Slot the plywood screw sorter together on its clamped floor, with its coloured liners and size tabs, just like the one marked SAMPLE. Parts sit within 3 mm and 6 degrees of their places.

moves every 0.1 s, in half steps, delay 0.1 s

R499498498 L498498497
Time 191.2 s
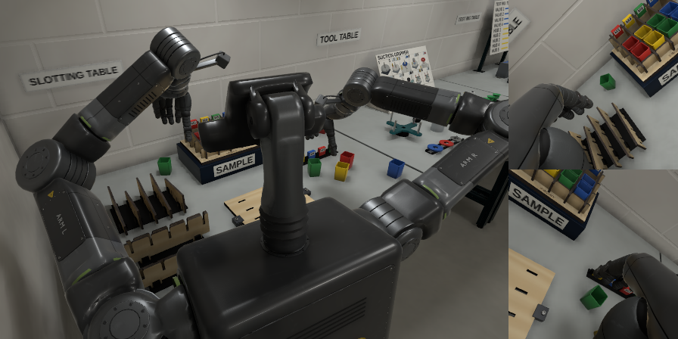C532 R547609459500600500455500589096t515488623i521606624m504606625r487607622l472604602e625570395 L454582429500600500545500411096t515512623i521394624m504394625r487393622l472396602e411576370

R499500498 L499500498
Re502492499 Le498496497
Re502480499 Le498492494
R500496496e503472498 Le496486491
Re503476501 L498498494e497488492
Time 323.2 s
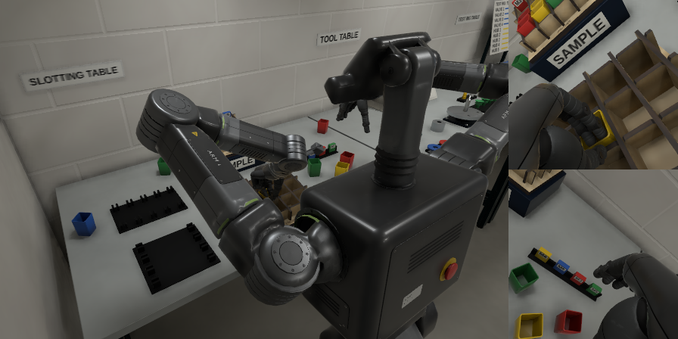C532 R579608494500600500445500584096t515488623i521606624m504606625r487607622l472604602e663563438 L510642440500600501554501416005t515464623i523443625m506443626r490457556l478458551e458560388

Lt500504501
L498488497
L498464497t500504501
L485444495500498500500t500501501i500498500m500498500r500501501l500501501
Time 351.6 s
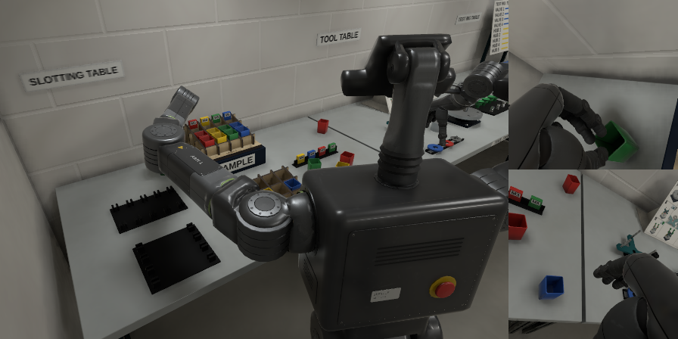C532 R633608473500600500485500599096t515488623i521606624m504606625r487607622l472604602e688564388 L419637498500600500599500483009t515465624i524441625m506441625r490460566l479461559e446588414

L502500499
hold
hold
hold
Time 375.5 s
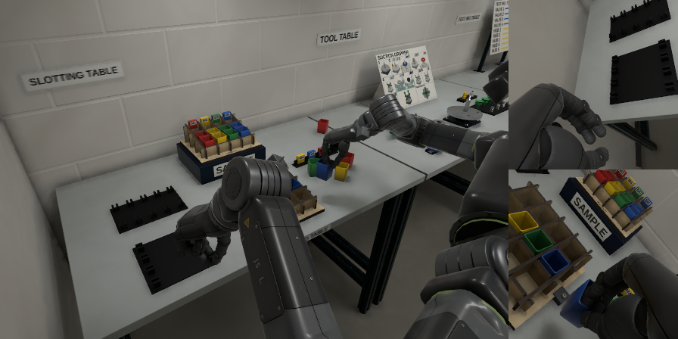C532 R552623452494600506424491564000t515541624i523555625m506554625r490543556l478541551e624609486 L479608351500600500587500451010t515466625i524441625m506441626r490460566l479461560e524592271

R431496459502538503500e407434460
R435502461502538503500e413438454
R446510468502532503500e431448456
R465522480501520502500e456464469
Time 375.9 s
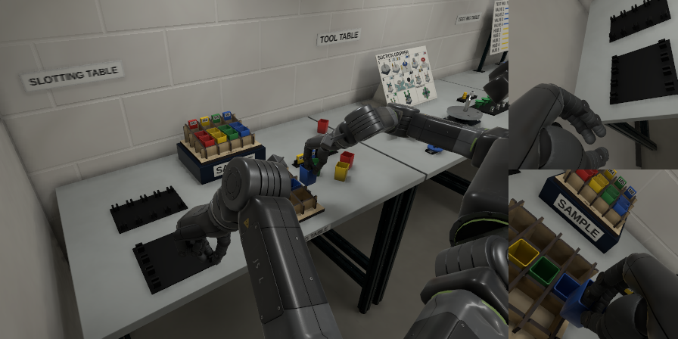C532 R539624445494599510443489581000t515541624i523555625m506554625r490543556l478541551e607597478 L479609351500600500587500451010t515466625i524441625m506441626r490460566l479461560e524592271

R484522489501510502500e481480486
R498514497
hold
hold
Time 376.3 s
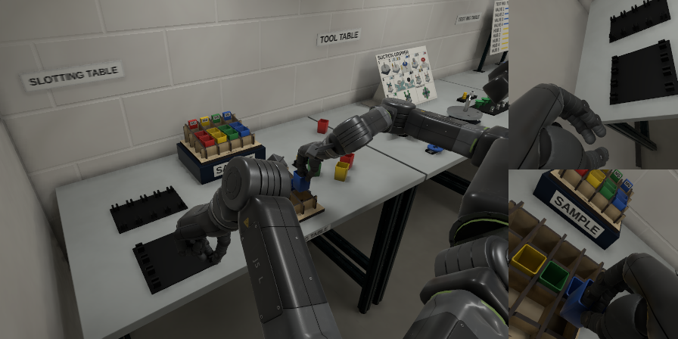C532 R536627443494599511447488584000t515541624i523555625m506554625r490543556l478541551e605595476 L479608351500600500587500451010t515466625i524441625m506441626r490460566l479461560e524591271

hold
Rt500513495i499493497
hold
hold
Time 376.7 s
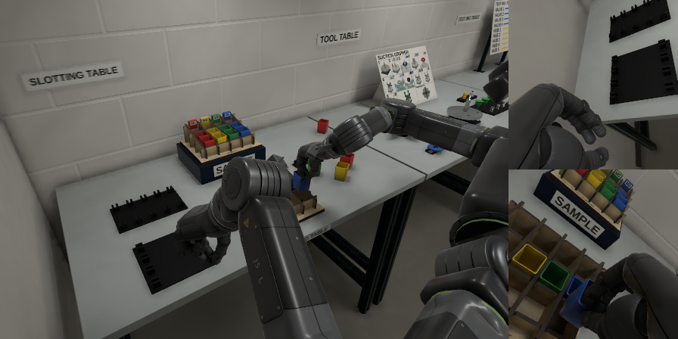C532 R536627443494599511447488584000t515541624i524555625m506554625r490543556l478541551e605595476 L479609351500600500587500451010t515466625i524441625m506441626r490460566l479461560e524591271

R506498501
hold
R504498500
hold
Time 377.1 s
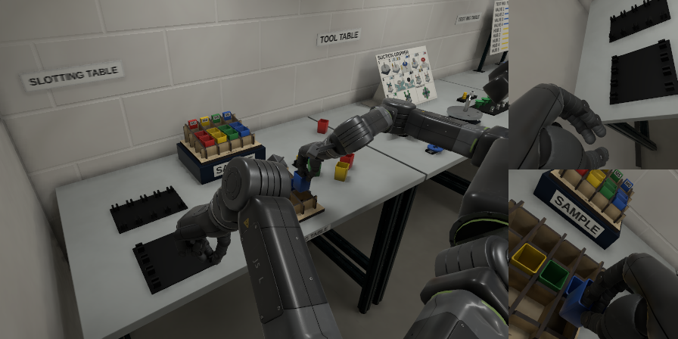C532 R536627443494599511447488584000t515541624i524555625m506554625r490543556l478541551e605595476 L479609351500600500587500451010t515466625i524441625m506441626r490460566l479461560e524591271

hold
R503502498497498499500e501494502
R505506497496496498500e505490504
R506508498496494498500e504488502
R506508498498494497500e505488504
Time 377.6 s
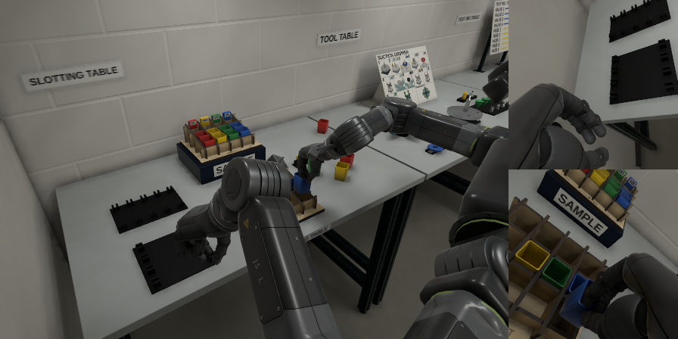C532 R537629443495600509444490583000t515541624i524555625m506554625r490543556l478541551e606593477 L479608351500600500587500451010t515466625i524441625m506441626r490460566l479461560e524592271

R506514498498496497500e505490504
R503518501e504492502
R503528501e504490502
R501534502497498499500e504486502
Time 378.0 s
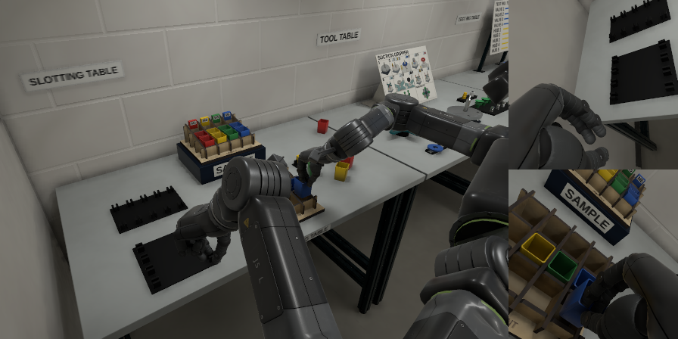C532 R537634442497600507443492582000t515541624i524555625m506554625r490543556l478541551e607591477 L479608351500600500587500451010t515466625i524441625m506441626r490460566l479461560e524592271

R501534502494498499500e503486501
R502532503491500497500e504498502
R502530503490500495500
R502526503491500497500
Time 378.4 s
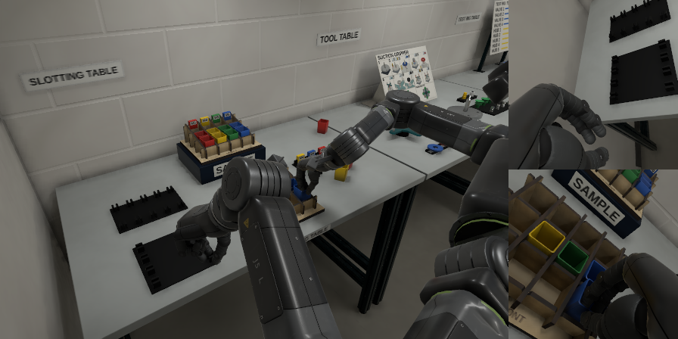C532 R537641443499600501442498582000t515541624i524555625m506554625r490543556l478541551e608591478 L479608351500600500587500451010t515466625i524441625m506441626r490460566l479461560e524592271

R503516501493500497500
hold
hold
Rt501510497i499496499m500495498
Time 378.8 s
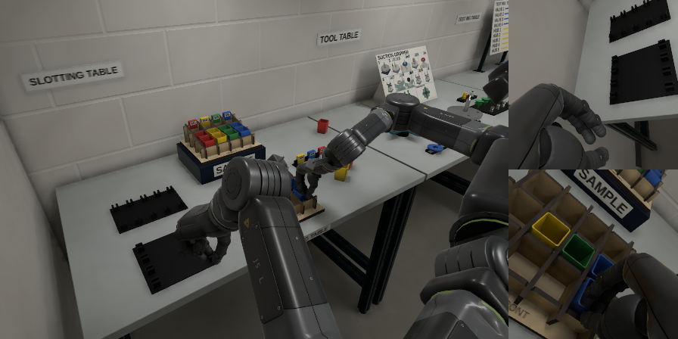C532 R537642443500600499442501582000t515541624i524555625m506554625r490543556l478541551e608592479 L479608351500600500587500451010t515466625i524441625m506441626r490460566l479461560e524592271

Rt500503499i500499499m500498499
Rt500499500i500501500m500501500
Rt500499500i500501500
Rt500499500i500502500m500502500
Rt500498500i500503500m500503500
